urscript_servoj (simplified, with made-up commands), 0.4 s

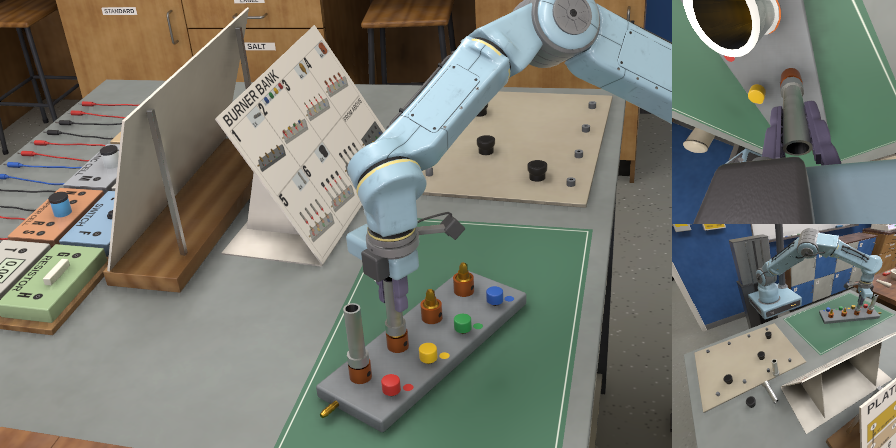R joints -11 52 44 77 -59 78 -18, 563 344 110, 0 0 -100, 83 -56 0, 21. Torso joints 518. Base. Camera 261 1320 860, 31 -80 -52, -95 -30 -11
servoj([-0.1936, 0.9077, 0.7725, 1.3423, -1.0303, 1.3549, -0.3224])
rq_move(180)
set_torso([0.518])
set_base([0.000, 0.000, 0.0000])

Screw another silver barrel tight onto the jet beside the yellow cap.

servoj([-0.2110, 0.9011, 0.7428, 1.3370, -1.0030, 1.3446, -0.0167])
rq_move(212)
set_base([0.000, 0.000, 0.0001])
